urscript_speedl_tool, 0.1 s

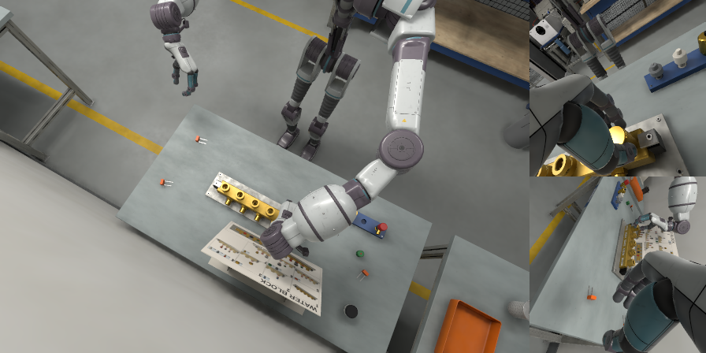R -318 1015 702, -35 86 -36, 71 1 -70, 48, tips 22 24 153, 30 92 155, 6 92 154. L 106 1123 177, -2 100 1, -31 0 -95, 26, tips 33 -35 153, 33 -82 155, 8 -82 154. Camera 1219, 2 95 30, 100 -2 0

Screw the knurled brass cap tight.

speedl(in_tool([0.000, -0.001, 0.000, 0.00, 0.00, 0.00]), a=5) # right
rq_move(153) # right
set_thumb([0.000, 0.000, 0.000]) # right
set_index([0.000, 0.000, 0.000]) # right
set_middle([0.000, 0.000, 0.000]) # right
speedl(in_tool([0.005, 0.002, -0.001, 0.03, -0.02, 1.64]), a=5) # left
rq_move(237) # left
set_thumb([-0.020, -0.003, 0.008]) # left
set_index([0.006, -0.017, 0.009]) # left
set_middle([-0.004, -0.010, 0.006]) # left
